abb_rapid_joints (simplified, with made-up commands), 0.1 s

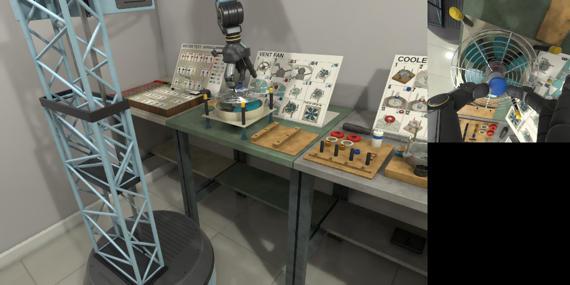R joints -1 66 -34 128 114 33 -140, 455 -245 982, 7 -3 -100, 98 18 6, 29, tips 0 -29 158, 30 125 157, 0 23 160, -30 117 164. Torso joints 846. Camera -541 -923 1322, 68 58 -45, 61 -79 -8
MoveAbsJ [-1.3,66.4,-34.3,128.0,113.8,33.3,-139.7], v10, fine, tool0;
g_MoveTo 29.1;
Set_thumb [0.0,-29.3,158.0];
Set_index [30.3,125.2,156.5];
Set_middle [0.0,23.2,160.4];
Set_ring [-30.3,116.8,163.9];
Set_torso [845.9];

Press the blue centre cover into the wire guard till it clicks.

MoveAbsJ [-1.5,67.3,-34.3,127.8,114.9,33.3,-140.2], v80, fine, tool0;
g_MoveTo 14.7;
Set_thumb [0.0,-24.3,155.9];
Set_index [30.3,125.3,156.7];
Set_middle [0.0,15.5,157.2];
Set_ring [-30.3,118.1,163.1];
